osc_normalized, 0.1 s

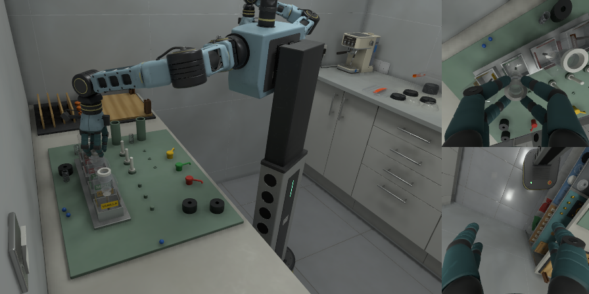R 339 -331 380, 0 0 -100, 0 100 0, 112, tips 19 -66 131, 19 66 131, -19 66 131, -19 -66 131. L 261 613 190, 1 2 -100, 62 -79 -1, 15, tips 18 16 131, 19 -15 131, -19 -15 130, -19 16 130. Base. Camera -582 1136 736, 50 -72 -48, -80 -60 6

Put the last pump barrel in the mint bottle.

[0.000, 0.000, 0.000, 0.000, 0.000, 0.000, -1.00, 0.000, 0.000, 0.000, 0.000, 0.000, 0.000, 0.000, 0.000, 0.000, 0.000, 0.000, 0.000, 0.004, 0.001, -0.010, 0.000, 0.000, 0.000, 1.00, 0.000, 0.000, 0.000, 0.000, 0.000, 0.000, 0.000, 0.000, 0.000, 0.000, 0.000, 0.000, 0.000, 0.000, 0.000]
